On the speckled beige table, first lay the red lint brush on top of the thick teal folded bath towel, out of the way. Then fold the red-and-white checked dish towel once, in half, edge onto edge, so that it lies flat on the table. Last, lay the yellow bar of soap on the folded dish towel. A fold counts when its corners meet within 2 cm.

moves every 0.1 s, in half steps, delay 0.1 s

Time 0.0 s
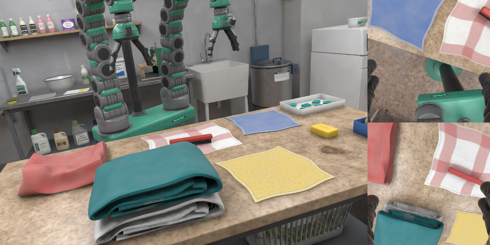C519 R447530507500600500585500553126t500425646i512574647m488574647e411459559 L541533571500600500415500447126t500575645i512426647m488426647e503461621

hold
R510514502499492498500t500506500i500494500m500494500
R525538505497482497500t500512500i500489500m500489500
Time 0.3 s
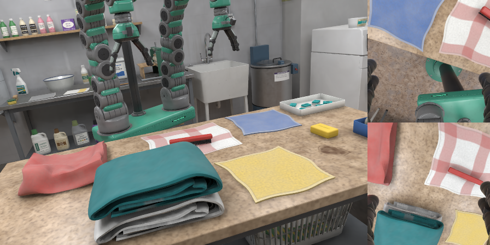C519 R448530508500600500585500553126t500425646i512573647m488573647e411459559 L541533572500600500415500447126t500575645i512426647m488426647e503461621

R536554506498474494500t500511500i500489500m500489500
R542564507498468494500t500509499i500490499m500490499
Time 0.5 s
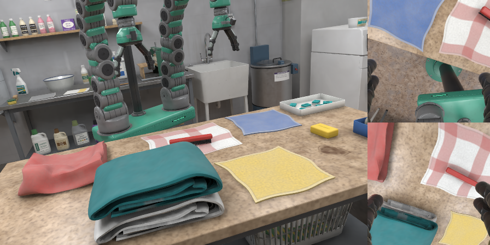C519 R452537508502600499578499562111t500435646i512564647m488564647e412461558 L541532572500600500415500447126t500575645i512426647m488426647e503461621

R544566506496466493500t500507500i500489500m500489500
R545568507496466493500t500506500i500489500m500489500
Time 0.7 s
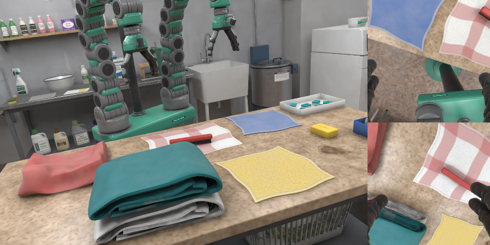C519 R457544509504600498570498572101t500440646i512558647m488558647e413463557 L541532572500600500415500447126t500575645i512426647m488426647e503461621

R545566507496466493500t500506500i500488500m500488500
R545566507496466493500t500506500i500489500m500489500
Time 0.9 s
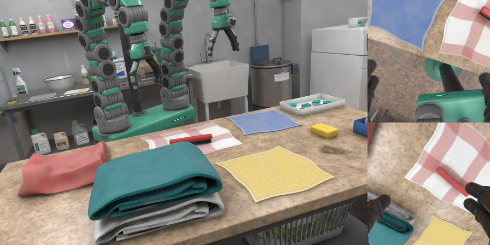C519 R462551509507600498560498580090t500443646i512551647m488551647e414466555 L541532572500600500415500447126t500575645i512426647m488426647e503461621

R546568509498466491500t500507500i500489500m500489500
R546566506497466490500t500508500i500488500m500488500
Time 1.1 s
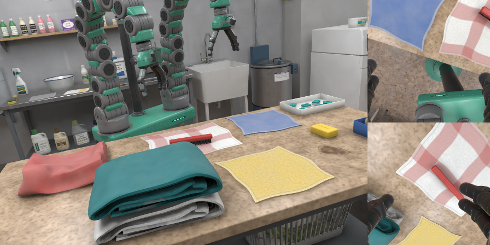C519 R467559510510600498549497587080t500447646i512544647m488544647e416469552 L541532572500600500415500447126t500575645i512426647m488426647e503461621

R545566507495466491500t500509500i500488500m500488500
R543568508496466493500t500509500i500495500m500495500
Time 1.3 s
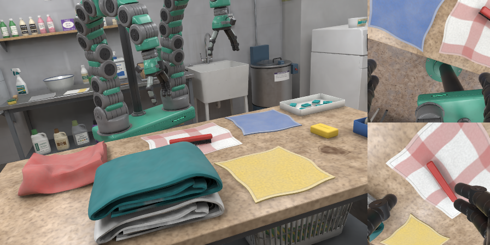C519 R472566511512599498537497593068t500452646i512537647m488537647e418472549 L541532572500600500415500447126t500575645i512426647m488426647e503461621

R545566507495466491500t500509500i500495500m500495500
R544564506495466491500t500509500
